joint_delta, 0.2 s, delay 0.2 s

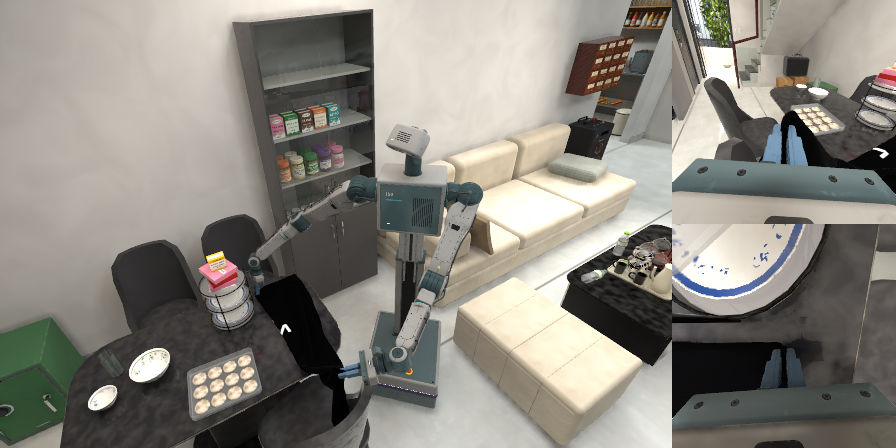R joints -11 55 30 99 -47 -36, 224 -848 768, 26 -2 -97, -57 -81 -13, 7. L joints 46 -16 40 67 -57 -87, 789 -149 1071, 34 -92 -21, -94 -35 0, 6. Torso joints 915. Camera 1448 114 2162, -79 -28 -55, -28 96 -8

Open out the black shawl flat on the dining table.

R457507556482538556499 L499500502500500501501
